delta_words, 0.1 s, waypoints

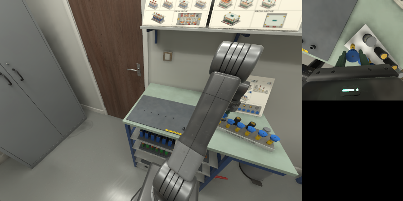R 474 541 511, 0 100 0, 96 0 28, 38. Base. Camera 1533, 0 63 78, 100 0 0

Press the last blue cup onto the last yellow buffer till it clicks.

R down 17 close 9 B500501500
